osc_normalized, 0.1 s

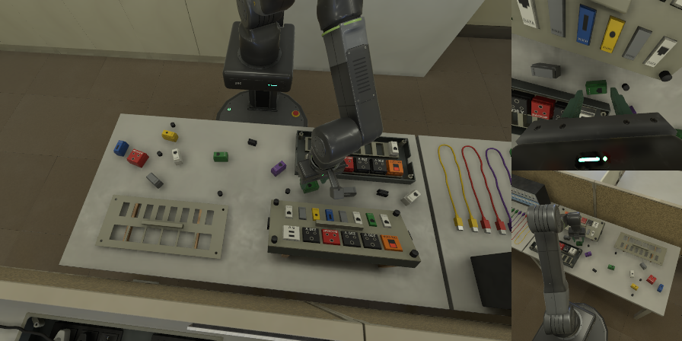R 568 201 778, 0 0 -100, 37 -93 0, 51. Base. Camera 843 76 1430, -41 -6 -91, -10 99 -2

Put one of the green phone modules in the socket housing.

[0.002, 0.000, -0.050, 0.000, 0.000, 0.000, -0.10, 0.000, 0.000, 0.000]
